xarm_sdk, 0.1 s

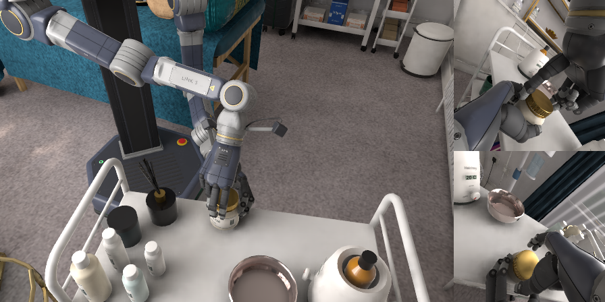R 609 124 673, 0 0 -100, 74 -67 0, 79, tips 15 0 125, 24 94 125, 7 94 125, -10 40 66, -21 39 60. L 602 122 635, 76 -60 -24, -62 -78 -1, 62, tips 16 -13 124, 22 -89 125, 4 -90 125, -12 -89 122, -27 -85 109. Camera 1054 -61 1287, -67 28 -69, 37 93 1
right.set_servo_cartesian([608.7, 124.2, 672.5, -179.9, 0.1, 48.1])
right.set_gripper_position(696)
right.move_thumb(15.3, 0.0, 124.8)
right.move_index(23.8, 93.6, 125.1)
right.move_middle(6.5, 93.7, 124.9)
right.move_ring(-9.7, 40.3, 65.7)
right.move_little(-21.2, 39.1, 59.6)
left.set_servo_cartesian([601.6, 121.8, 634.8, -177.8, -75.8, -40.6])
left.set_gripper_position(546)
left.move_thumb(16.2, -13.1, 124.3)
left.move_index(22.4, -89.2, 125.4)
left.move_middle(4.2, -90.2, 125.1)
left.move_ring(-12.0, -88.8, 121.7)
left.move_little(-27.1, -84.9, 109.3)

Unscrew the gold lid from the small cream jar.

right.set_servo_cartesian([608.9, 124.4, 672.0, -179.9, 0.0, 48.1])
right.set_gripper_position(695)
right.move_thumb(15.3, 0.1, 124.9)
right.move_index(23.8, 93.8, 125.1)
right.move_middle(6.6, 93.7, 124.9)
right.move_ring(-9.7, 40.3, 65.8)
right.move_little(-21.0, 39.1, 59.6)
left.set_servo_cartesian([601.3, 122.1, 632.1, -179.9, -75.7, -38.5])
left.set_gripper_position(413)
left.move_thumb(19.5, -67.3, 101.5)
left.move_index(20.3, -53.7, 119.4)
left.move_middle(4.6, -69.5, 121.2)
left.move_ring(-11.5, -78.8, 121.5)
left.move_little(-27.1, -85.0, 109.3)
